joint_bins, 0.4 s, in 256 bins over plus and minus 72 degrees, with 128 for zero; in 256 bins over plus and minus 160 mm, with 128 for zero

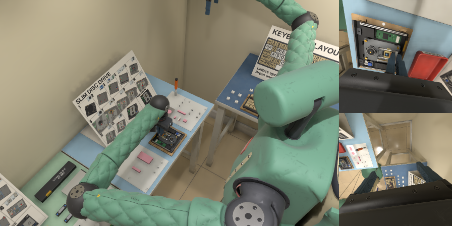R joints -27 88 54 105 95 -116 14, 543 -718 1226, 0 0 -100, 0 -100 0, 110. L joints 72 14 -92 111 -109 90 0, 559 -170 833, 0 0 -100, 99 -12 0, 6. Torso joints 669. Camera 174 535 1978, 27 -57 -78, -90 -44 0

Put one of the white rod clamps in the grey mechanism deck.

128 128 128 128 128 128 128 255 128 128 128 127 129 128 127 14 128
